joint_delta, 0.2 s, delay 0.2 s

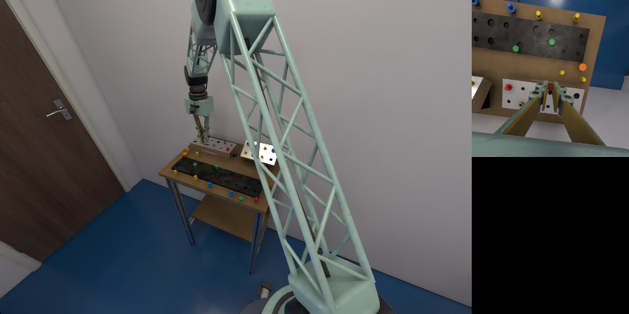R joints -3 41 85 0 54 48, 889 53 989, -2 0 -100, 71 71 -1, 12. Torso joints 82. Base. Head -21 39. Camera 60 179 1523, 72 -28 -63, -36 -93 0

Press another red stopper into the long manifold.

R499552383499560501498 B500500500 E500500
